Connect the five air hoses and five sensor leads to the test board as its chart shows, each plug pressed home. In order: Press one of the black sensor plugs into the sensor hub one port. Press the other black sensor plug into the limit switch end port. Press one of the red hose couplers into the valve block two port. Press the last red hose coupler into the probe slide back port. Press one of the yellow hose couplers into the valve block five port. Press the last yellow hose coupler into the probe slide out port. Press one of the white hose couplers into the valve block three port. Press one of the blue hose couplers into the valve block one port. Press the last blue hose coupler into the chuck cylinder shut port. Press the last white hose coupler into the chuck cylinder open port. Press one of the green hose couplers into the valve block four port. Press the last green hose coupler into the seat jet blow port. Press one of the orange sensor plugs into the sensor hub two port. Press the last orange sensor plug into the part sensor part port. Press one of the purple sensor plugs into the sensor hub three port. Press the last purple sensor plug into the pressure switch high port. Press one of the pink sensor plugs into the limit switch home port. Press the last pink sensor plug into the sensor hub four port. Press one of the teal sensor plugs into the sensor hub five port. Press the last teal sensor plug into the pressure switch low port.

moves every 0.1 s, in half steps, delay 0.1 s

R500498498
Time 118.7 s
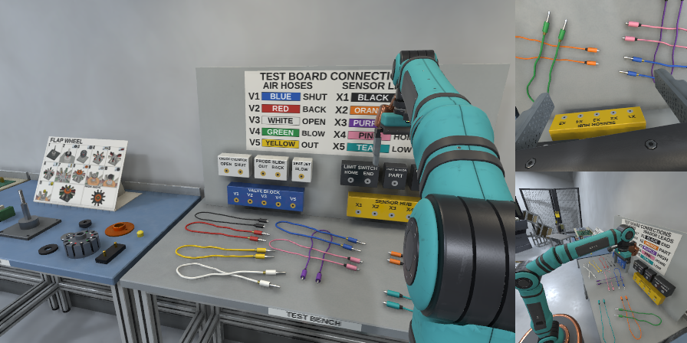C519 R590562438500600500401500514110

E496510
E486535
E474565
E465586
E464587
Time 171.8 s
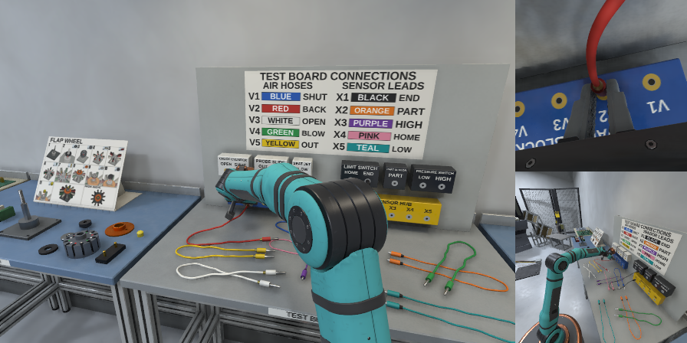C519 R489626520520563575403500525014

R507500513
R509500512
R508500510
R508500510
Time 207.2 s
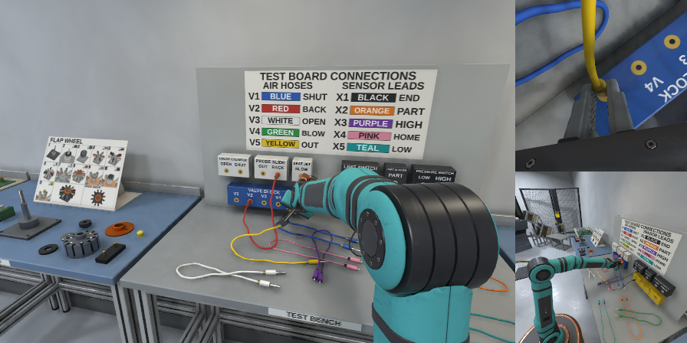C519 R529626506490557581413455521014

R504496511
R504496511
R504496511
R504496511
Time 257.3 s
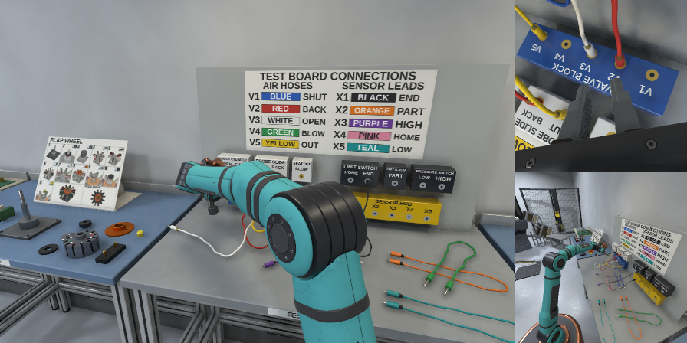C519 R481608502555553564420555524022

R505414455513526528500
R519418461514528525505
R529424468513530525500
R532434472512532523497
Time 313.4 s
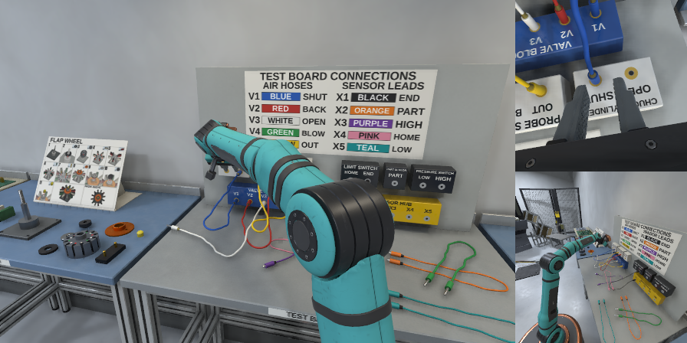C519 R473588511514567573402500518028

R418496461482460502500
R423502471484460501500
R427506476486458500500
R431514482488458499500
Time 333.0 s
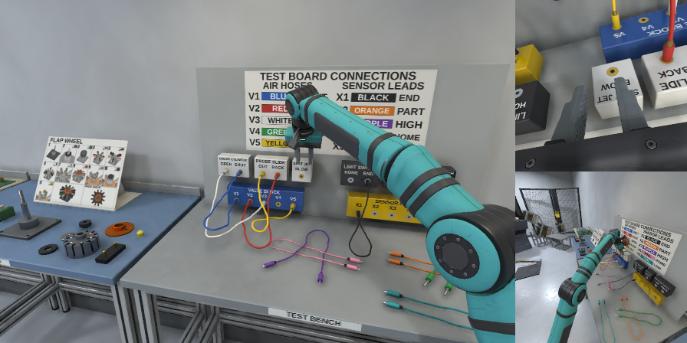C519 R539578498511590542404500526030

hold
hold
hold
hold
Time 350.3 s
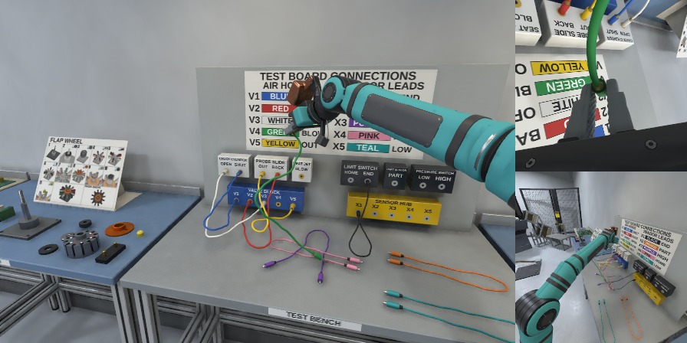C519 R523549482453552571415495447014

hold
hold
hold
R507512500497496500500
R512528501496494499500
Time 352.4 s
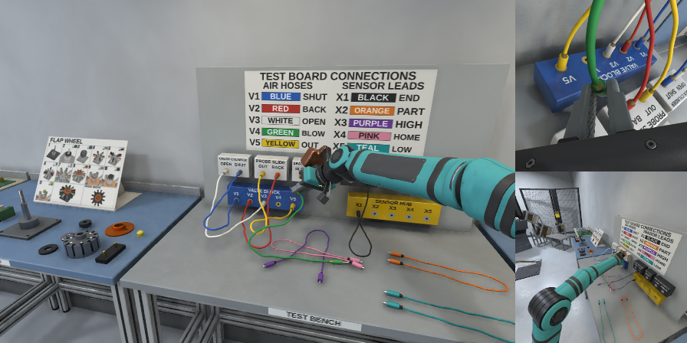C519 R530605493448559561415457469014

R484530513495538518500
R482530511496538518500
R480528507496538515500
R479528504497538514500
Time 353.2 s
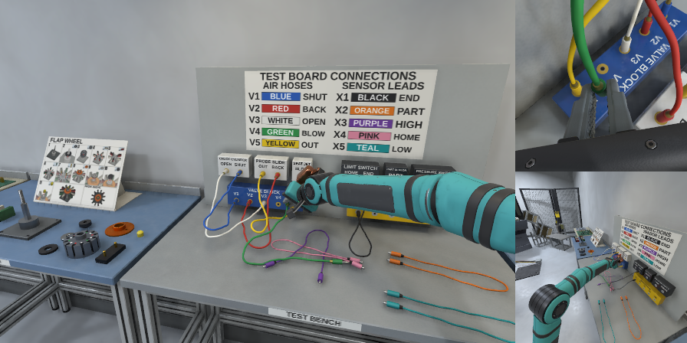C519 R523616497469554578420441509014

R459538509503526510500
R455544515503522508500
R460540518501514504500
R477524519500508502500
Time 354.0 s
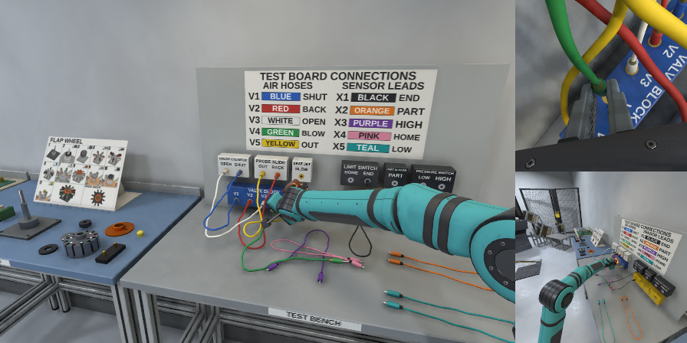C519 R513626502480551583426436521014

R505496513
R504496509
R504496507
R503494505
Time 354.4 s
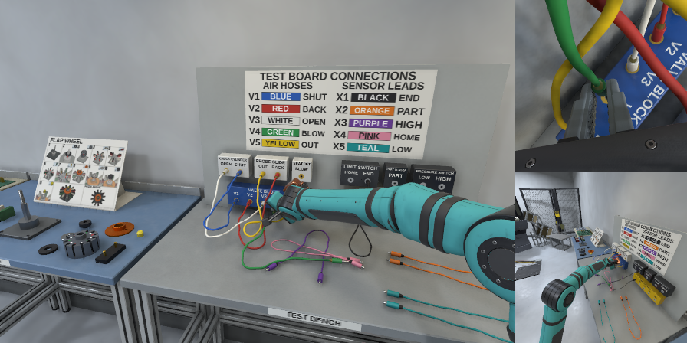C519 R514626505480551583426436521014

hold
hold
hold
hold
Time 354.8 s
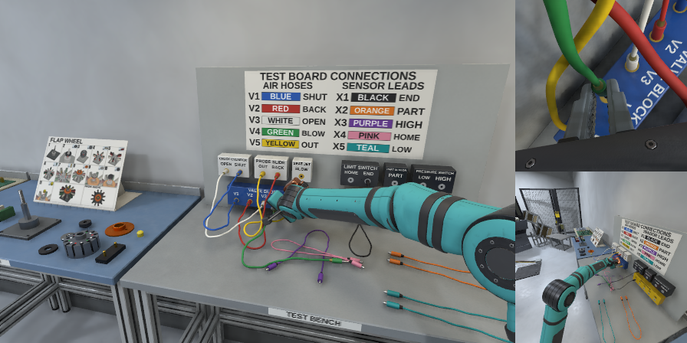C519 R514626506480551583426436521014

hold
R504496499504500501500
R506496501506500501500
R507496503
R505494505
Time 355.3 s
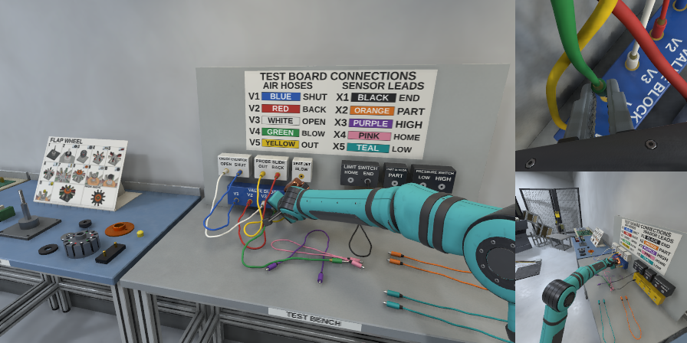C519 R515626506480549584426436520014

R503496505
R503496505
R503496505
R504494507
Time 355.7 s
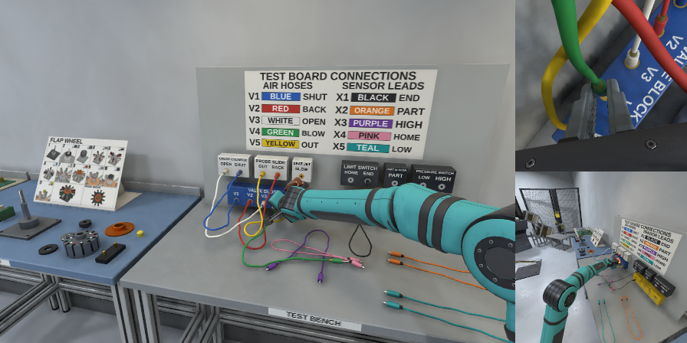C519 R515626507480549585426436520014

R504496509
R504498509
R504498509
R504496511
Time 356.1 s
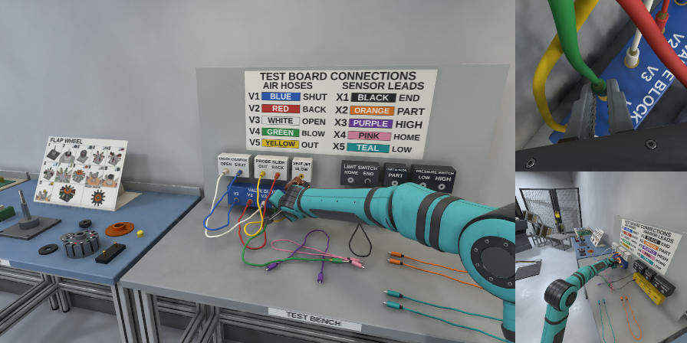C519 R515626509479549584426436519014

R504496511
R504496511
R504494509
R504494511
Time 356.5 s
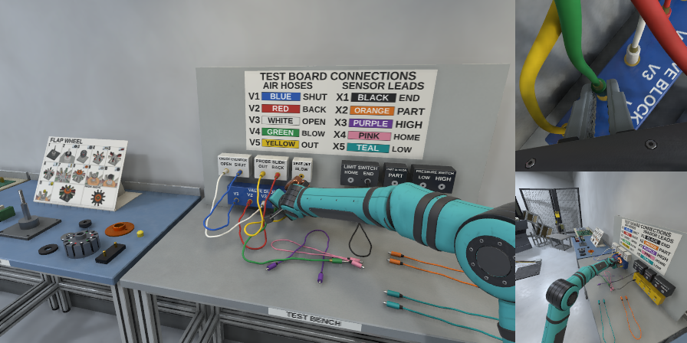C519 R516626511479549585426436519014

R505494513
R505494513
R505494513
R505496515
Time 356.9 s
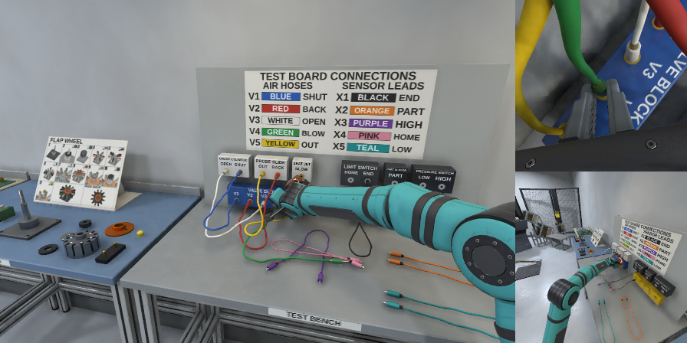C519 R516626513480550584426436520014

R505496515
R507496513
R506496509502500500500
R506494509
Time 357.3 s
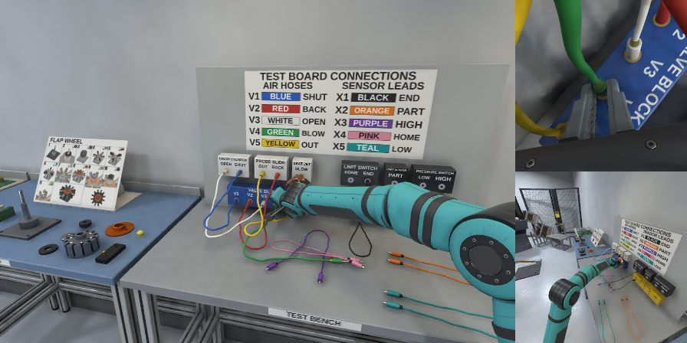C519 R517626514479550584426436520014

R504494509
R504494511
R506494511
hold
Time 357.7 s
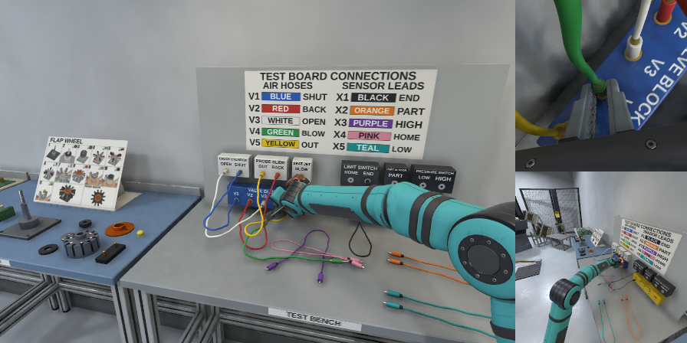C519 R517626515480550584426436520014

R506494509
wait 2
R504494507
R503492505
R502494502
R502494500
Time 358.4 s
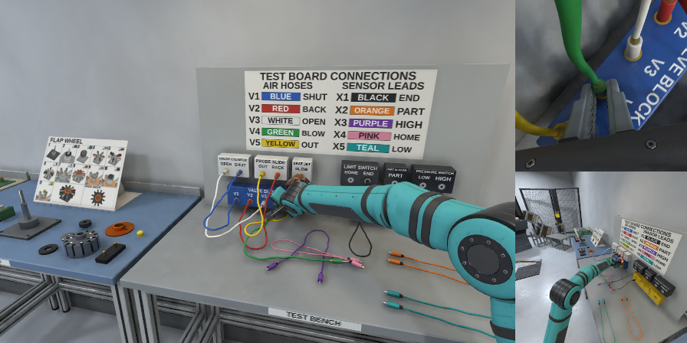C519 R517626515479550584426436520014

R504494497
R504494497
R503494495
R501492496
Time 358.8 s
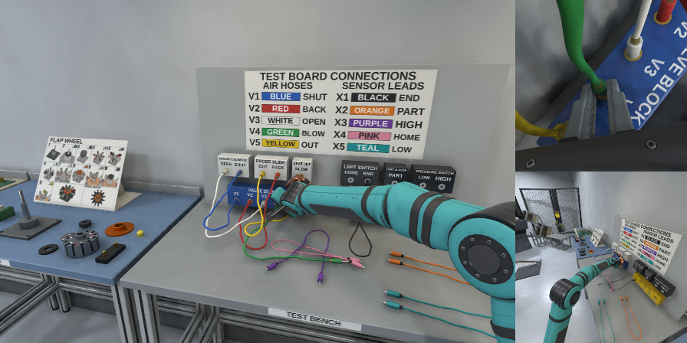C519 R517626515479549584426436519014

R501492494
hold
R500492492
hold
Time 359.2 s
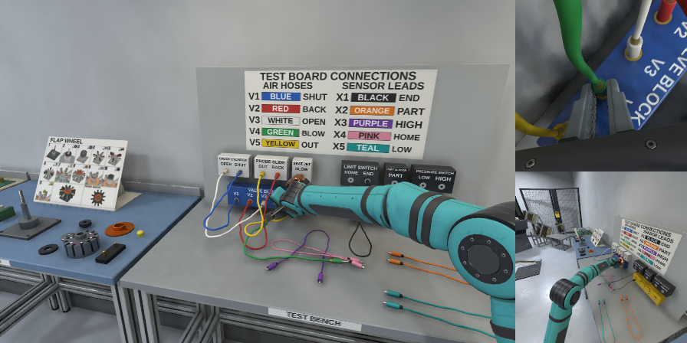C519 R517626515480549585426436520014

R502496498
R502494498
hold
hold
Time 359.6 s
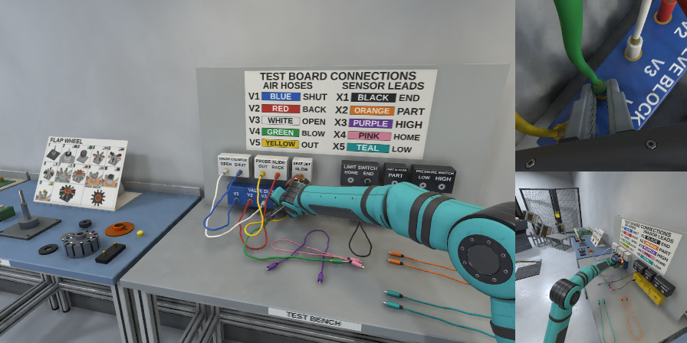C519 R517626515480549585426436520014

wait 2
R501494496500500500515
R501494496500500500507
R502494498
hold
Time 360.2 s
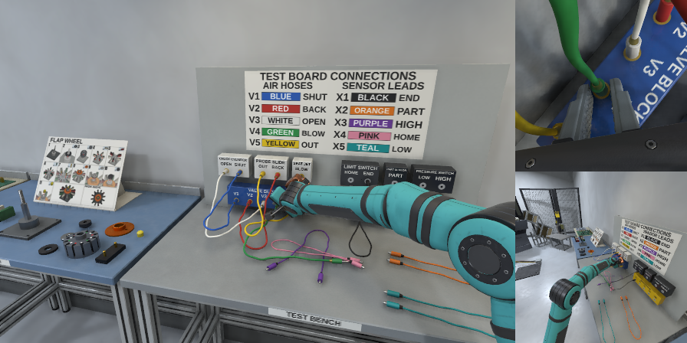C519 R517626515480550585426436520021

hold
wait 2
R502492491
R503488483
R504480471
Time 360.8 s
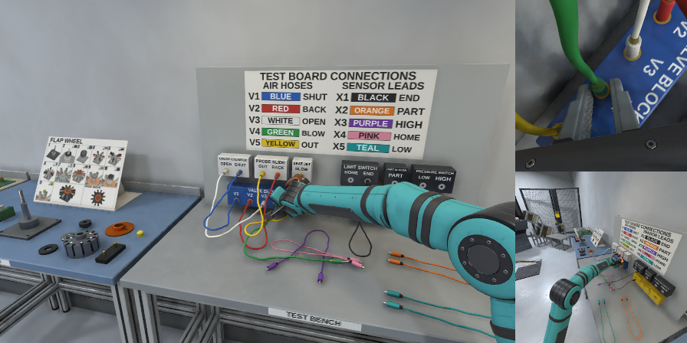C519 R517626515480550584426436520021

R508474458
R510472449
R510472447
R507480462
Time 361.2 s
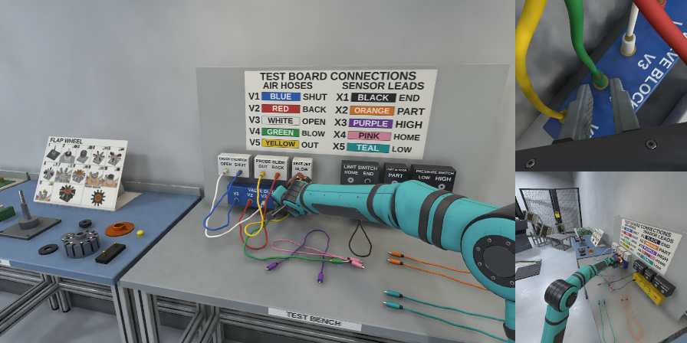C519 R518622508480549585426436520021

hold
hold
hold
hold
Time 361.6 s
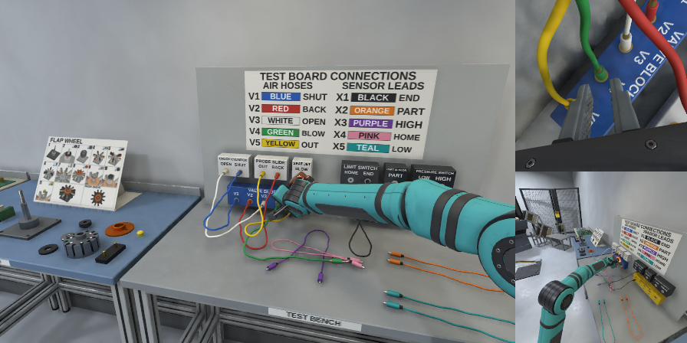C519 R518620504480550585426436520021

R513484485499502496500
R525472470496504489500
R540450449492508481500
R549440434489512476500
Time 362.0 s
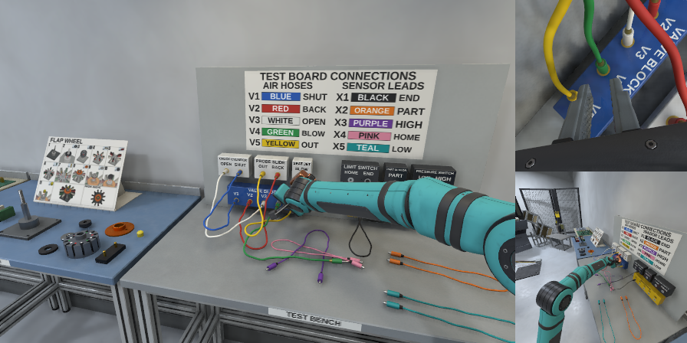C519 R521617502483551584424439522021

R556440423485516471500
R557448417484520469504
R555466417483524472500
R551482420483530474497
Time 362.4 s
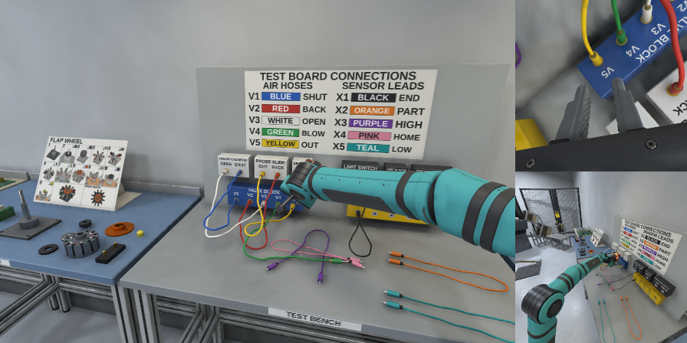C519 R530608488501560580417455534025

R548492428483534479500
R542494436484538483500
R535494442485538488500
R533496446485540490500
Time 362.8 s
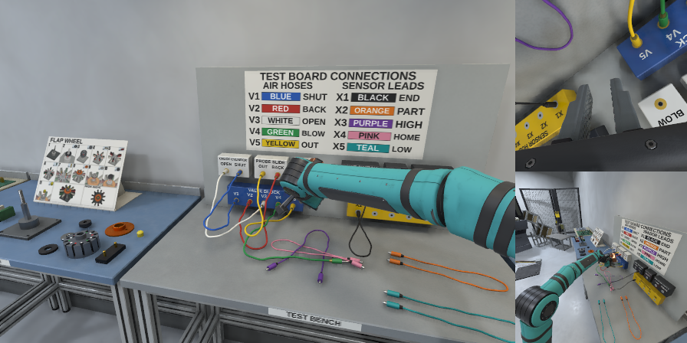C519 R538606476524566571422470554022

R528498448484540494500
R525500451484542495500
R524500452486542496500
R525502455486542497500
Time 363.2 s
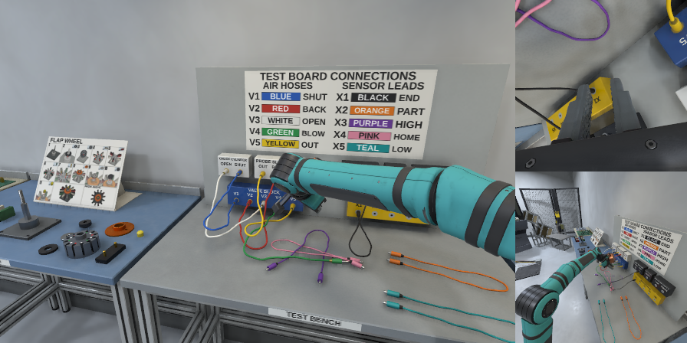C519 R543606467542571557436478574022

R525502456487542497500
R524502458485542496500
R521506461485542497500
R518510464485542498500
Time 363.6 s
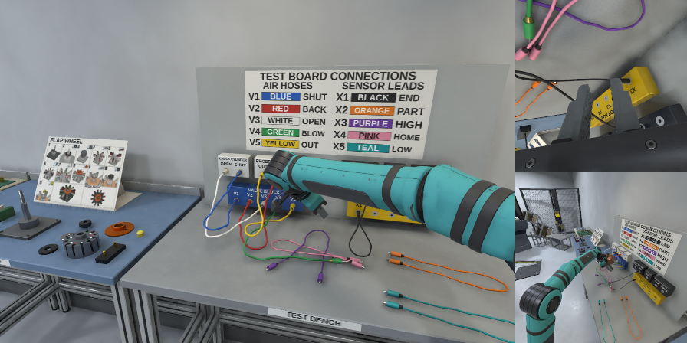C519 R547607459555574539457486589022

R517516466485542499500
R516520468487542499500
R514530467487542500500
R515540467487542501504
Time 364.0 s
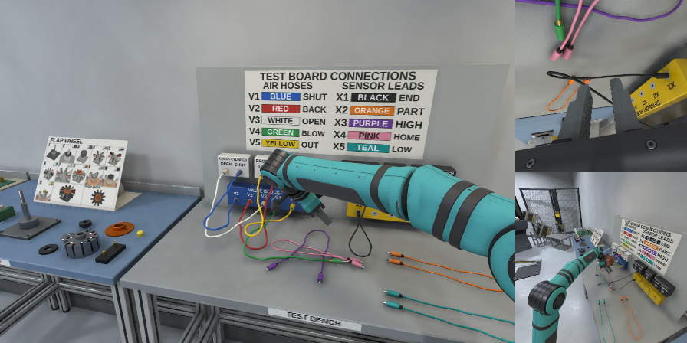C519 R550610453563576517480494598022

R520554463489542502500
R526568461492538501500
R525574468496528500497
R520572476498518500500
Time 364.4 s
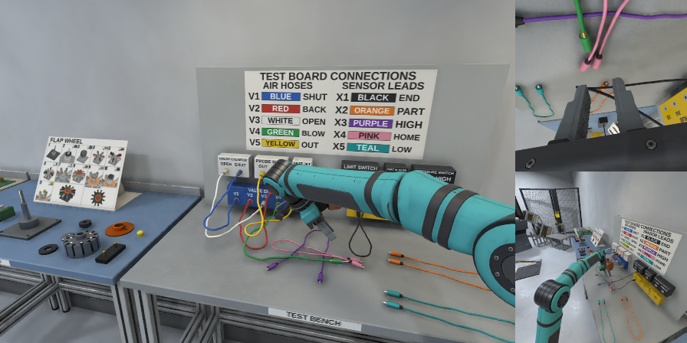C519 R553621447564577497505500600026

R514560488
R512544491500506500500
R508524496
hold
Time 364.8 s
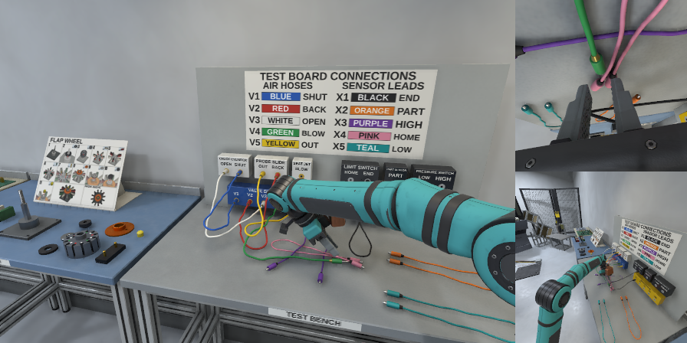C519 R555631445564577493511500599023

hold
hold
hold
R502502498500498500497
R502506498500498500507
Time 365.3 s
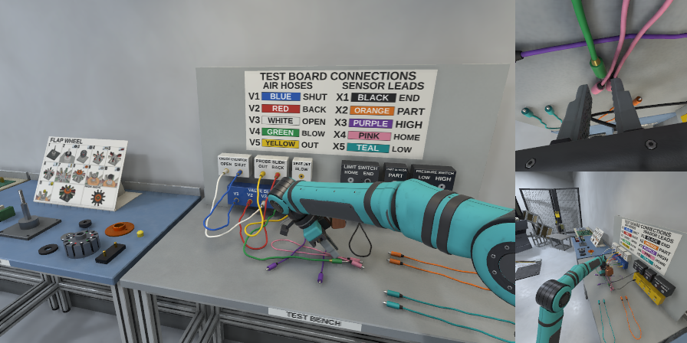C519 R556632445564577493511500599020

R502514498
R502520496
R502524496
R504522496
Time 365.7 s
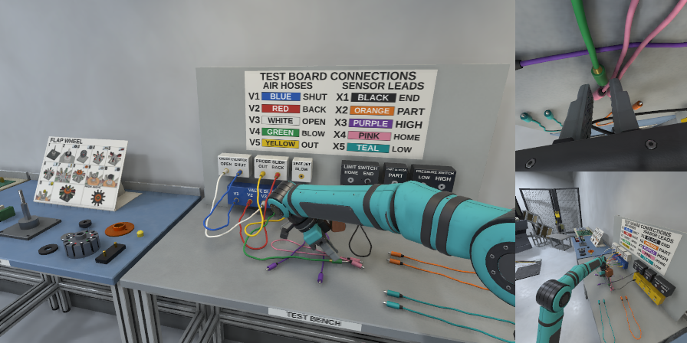C519 R556635445564576493510500599020

R506516498
R506512498
R506506498
hold
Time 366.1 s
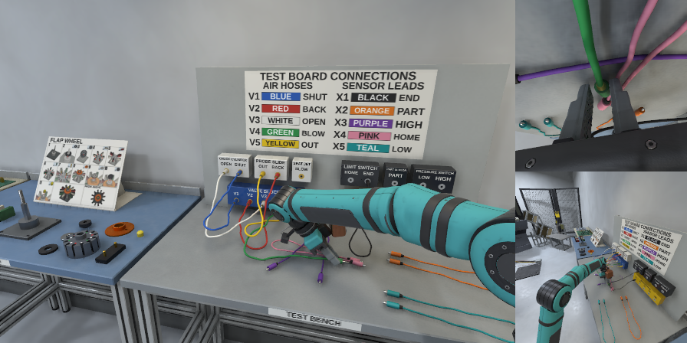C519 R556639445564576493510500599020

R502500498500500500480
hold
hold
hold
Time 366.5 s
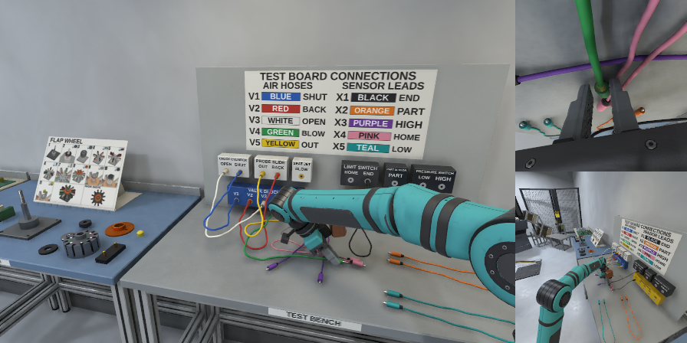C519 R556639445564576494510500599020

hold
hold
hold
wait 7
R492494495498500502500
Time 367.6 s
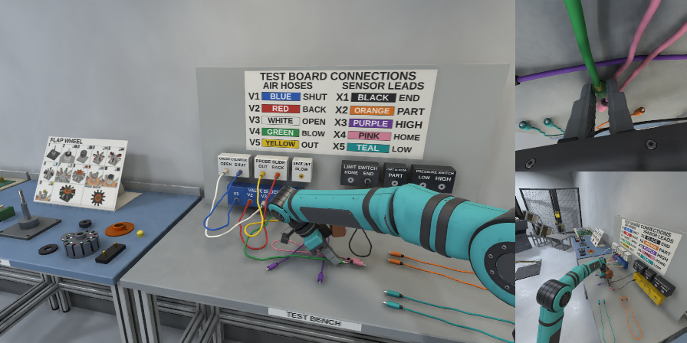C519 R556639445564576494510499599014

R481486491496500502500
R467472488496494502500
R461458489498484500500
R468450494500474498500
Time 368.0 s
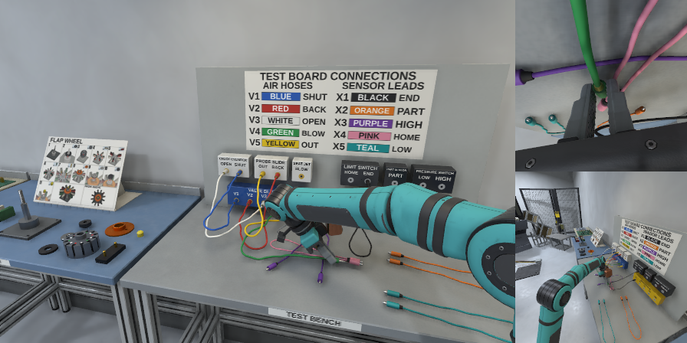C519 R552636443564577493508502600014

R476446499502466494500
R486446506502462494500
R487446513502460494500
R487446521503460494500
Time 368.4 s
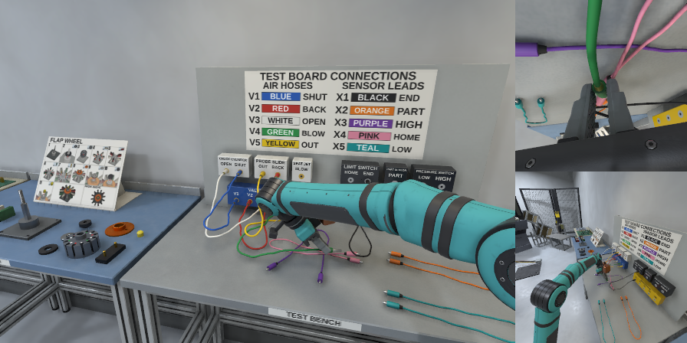C519 R548627444566575507488501599014

R486446528503460494500
R485446533503460497500
R485446539503460497500
R485450544503460497500
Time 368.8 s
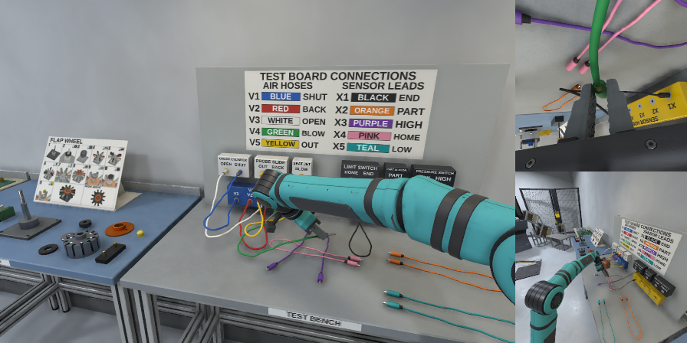C519 R545617450564573526461501592014

R482454547504460497500
R483456548504460497500
R481456549504458498500
R477458550504458498500
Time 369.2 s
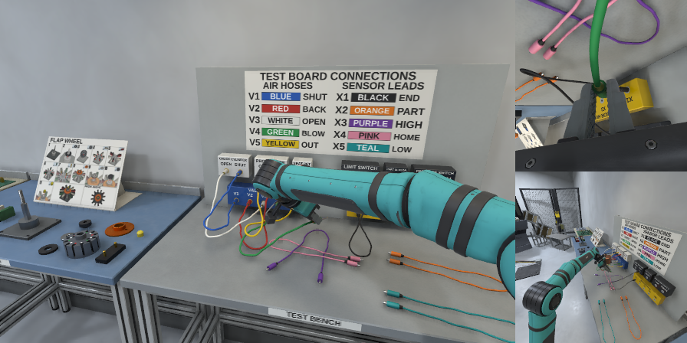C519 R542610458558571540442501582014

R471462548504458498500
R469464548504460498500
R467462547504460499500
R467462551504460499500
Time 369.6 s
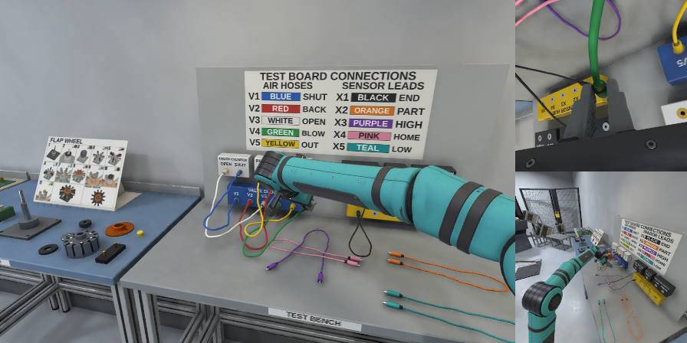C519 R536603468546569556422501562014

R469464555504460499500
R473470565504460502500
R481476572504460503500
R497482581503464501500
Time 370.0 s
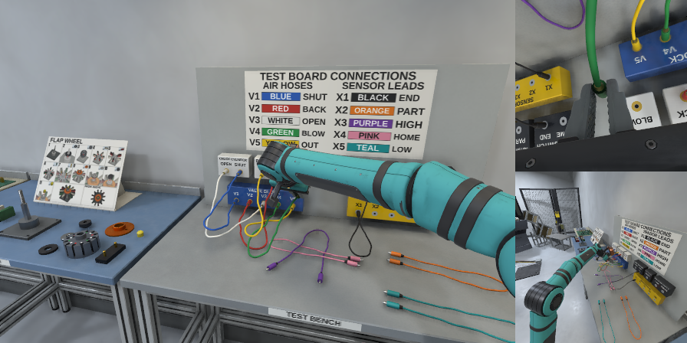C519 R531598479531568566409500541014

R512486582503470501500
R521490573501480502500
R523494556501488502500
R516498537
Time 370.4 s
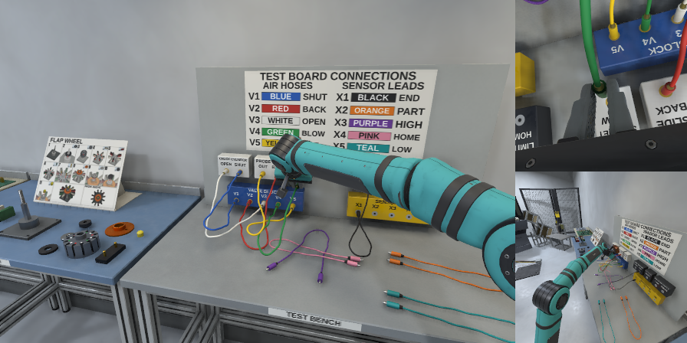C519 R532596492521568570404500528014

R510498524
R506496517
R508496515
R505498513
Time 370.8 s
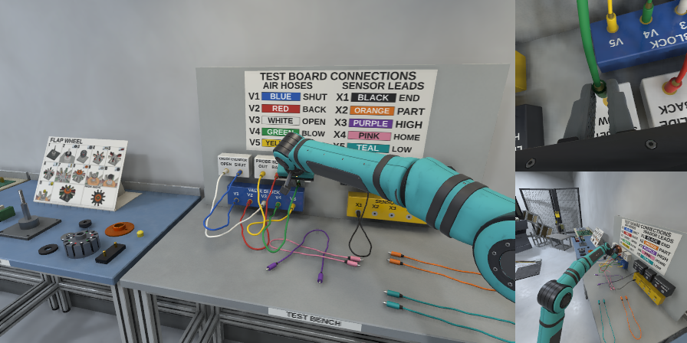C519 R534597497520568571404500527014

R505498511
R502498508
R504496507
R503496503
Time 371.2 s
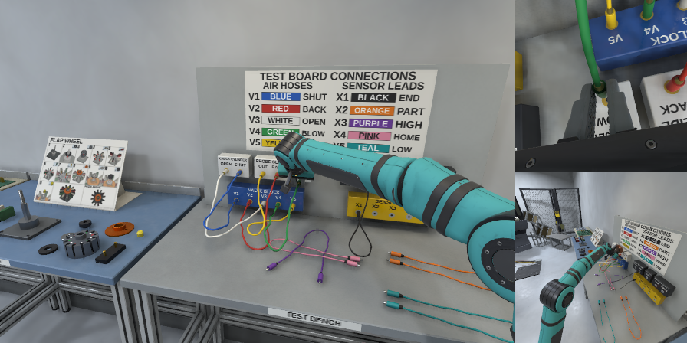C519 R534597499520568571404500527014

hold
hold
hold
R500492500
R499488502
